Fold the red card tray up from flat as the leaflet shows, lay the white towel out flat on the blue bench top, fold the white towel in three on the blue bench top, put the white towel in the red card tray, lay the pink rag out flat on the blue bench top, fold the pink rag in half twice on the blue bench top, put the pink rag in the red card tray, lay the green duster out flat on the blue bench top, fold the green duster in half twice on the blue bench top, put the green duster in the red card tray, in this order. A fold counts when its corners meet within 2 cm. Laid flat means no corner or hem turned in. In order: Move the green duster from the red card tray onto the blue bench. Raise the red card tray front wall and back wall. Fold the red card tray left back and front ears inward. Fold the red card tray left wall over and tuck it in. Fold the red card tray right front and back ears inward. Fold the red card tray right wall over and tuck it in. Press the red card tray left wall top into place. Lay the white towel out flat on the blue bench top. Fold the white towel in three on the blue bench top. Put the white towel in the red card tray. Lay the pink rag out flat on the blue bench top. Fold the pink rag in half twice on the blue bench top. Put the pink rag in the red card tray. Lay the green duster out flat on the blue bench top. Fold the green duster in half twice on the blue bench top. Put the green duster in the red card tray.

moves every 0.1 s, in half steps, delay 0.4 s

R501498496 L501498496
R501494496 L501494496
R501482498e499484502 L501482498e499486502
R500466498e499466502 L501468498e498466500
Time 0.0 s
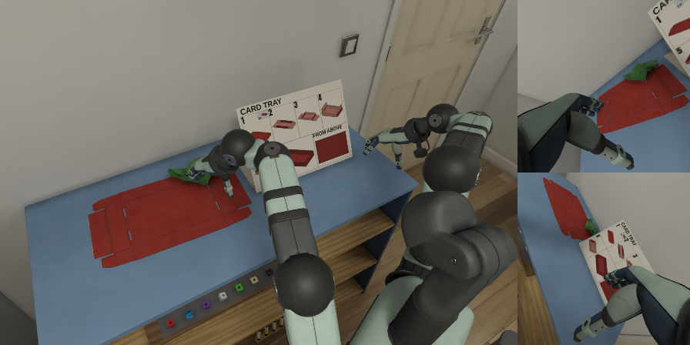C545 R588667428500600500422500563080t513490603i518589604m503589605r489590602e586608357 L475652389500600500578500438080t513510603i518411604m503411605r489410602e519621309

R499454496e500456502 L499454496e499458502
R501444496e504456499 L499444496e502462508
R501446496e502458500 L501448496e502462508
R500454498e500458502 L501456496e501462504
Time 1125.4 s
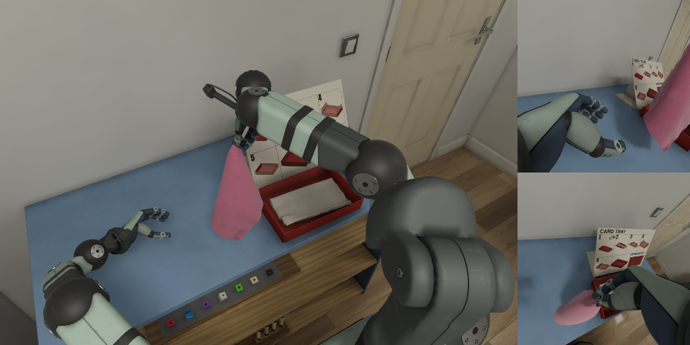C545 R487636407463591482533531589000t509541603i518541605m504559605r489546602e547593342 L439689386583550525527504404052t512493604i517428605m503428605r489428602e433632304

R500498498504464491500
R500498498504464491500
R499498496505466495500
R499498496507466496500
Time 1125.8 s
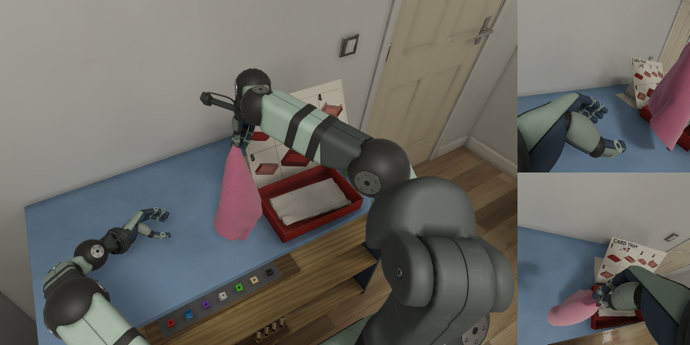C545 R487636407476594477509526596000t508542603i518541605m504559605r489546602e548593342 L439690386583550525527504404052t512493604i517428605m503428605r489428602e433632304

R500498498508466498500
R500496498506466499500
R499498496506466499500
R499498496508466498500
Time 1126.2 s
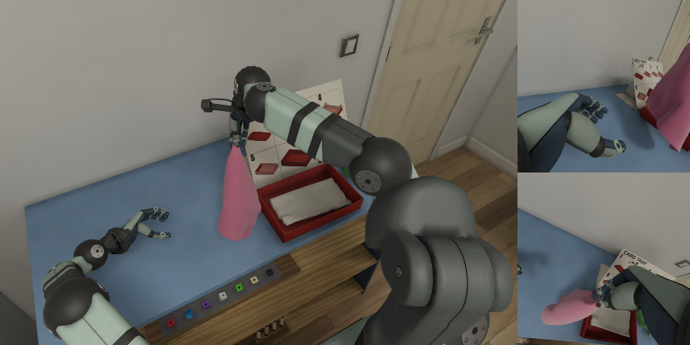C545 R486636407488596476485522596000t508542603i518541605m504559605r489546602e549592343 L439690386583550525527504404052t512493604i517428605m503428605r489428602e433632304

R501498498507466496500
R501498498505468497500
R501498498506468499500
R501498498506466499500
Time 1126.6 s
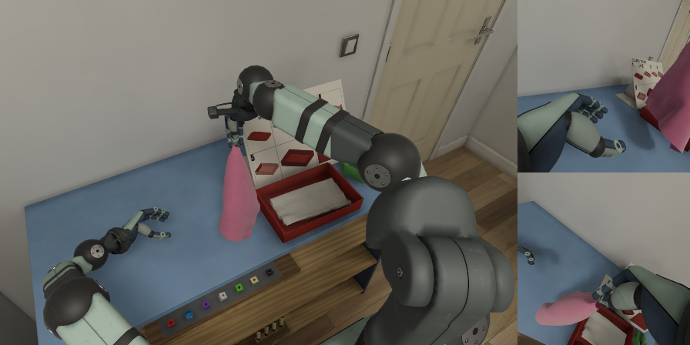C545 R485635407495598479460518590000t508542603i518540605m504559605r489546602e552591344 L439689386583550525527504404052t512493604i517428605m503428605r489428602e433632304

R501496498507466496500
R501496496507466496500
R500498494506466499500
R501498496506466499500
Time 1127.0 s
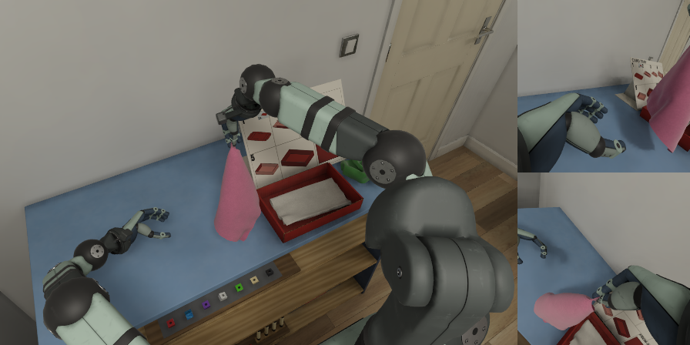C545 R485635406503599483439515578000t508543603i517540605m504559605r489546602e555591345 L439690386583550525527504404052t512493604i517428605m503428605r489428602e433632304

R501498498506466499500
R501498498508466498500
R501498496507466496500
R499498496505466497500
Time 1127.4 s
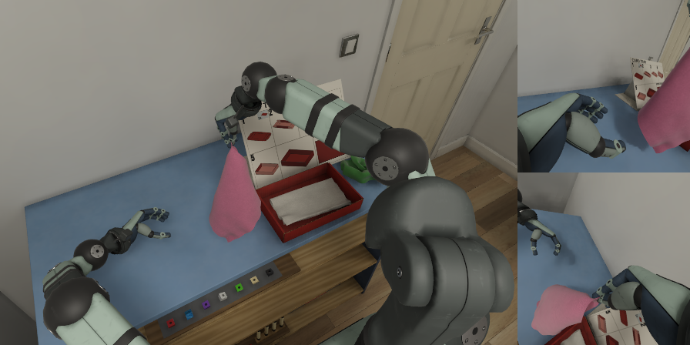C545 R484635406509599490421513560000t508543603i517540605m504559605r489546602e556592347 L439690386583550525527504404052t512493604i517428605m503428605r489428602e433632304

R499498496505466497500
R501498496506466499500
R501498496508468498500
R501500496508468498500
